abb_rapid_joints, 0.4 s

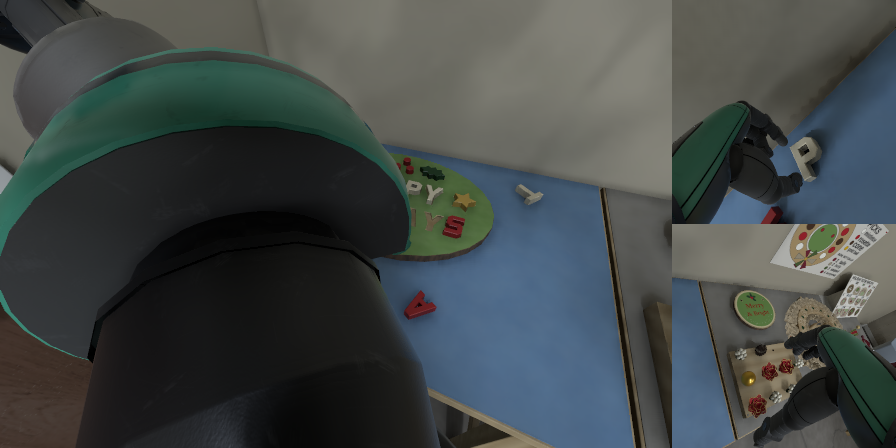R joints 119 14 -78 99 -101 100 -98, 425 67 381, 0 0 -100, 100 0 0, 96, tips 15 -12 123, 21 106 124, 4 106 125, -13 107 122, -28 104 102. L joints 51 132 -106 102 62 -43 118, -16 735 43, 0 0 -100, 54 -84 0, 22, tips 15 -21 124, 15 -73 126, 7 -44 74, -10 -40 66, -21 -39 59. Torso joints 288. Base. Head 71 47. Camera 60 75 500, 16 64 -75, 94 -33 -8
T_ROB_R: MoveAbsJ [118.8,14.4,-78.4,99.1,-101.0,100.1,-97.6], vmax, fine, tool0;
T_ROB_R: g_MoveTo 96.0;
T_ROB_R: Set_thumb [14.9,-12.0,123.1];
T_ROB_R: Set_index [21.1,105.6,124.2];
T_ROB_R: Set_middle [3.9,106.2,125.3];
T_ROB_R: Set_ring [-12.5,106.7,121.6];
T_ROB_R: Set_little [-28.2,104.3,102.2];
T_ROB_L: MoveAbsJ [51.0,132.1,-106.1,102.0,62.0,-43.3,118.3], vmax, fine, tool0;
T_ROB_L: g_MoveTo 22.4;
T_ROB_L: Set_thumb [14.8,-21.1,124.5];
T_ROB_L: Set_index [15.0,-73.2,125.5];
T_ROB_L: Set_middle [6.7,-43.8,74.5];
T_ROB_L: Set_ring [-10.1,-40.4,65.7];
T_ROB_L: Set_little [-21.3,-38.7,59.5];
Set_torso [287.7];
Set_base [0.0,0.0,0.0];
Set_head [71.0,47.1];

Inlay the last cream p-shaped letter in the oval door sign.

T_ROB_L: MoveAbsJ [51.6,129.5,-107.5,100.2,60.7,-42.7,119.8], vmax, fine, tool0;
T_ROB_L: g_MoveTo 42.5;
T_ROB_L: Set_thumb [14.8,-7.8,124.5];
T_ROB_L: Set_index [14.9,-86.0,125.5];
T_ROB_L: Set_middle [6.6,-43.9,74.6];
T_ROB_L: Set_ring [-10.2,-40.5,65.9];
T_ROB_L: Set_little [-20.6,-39.5,58.9];
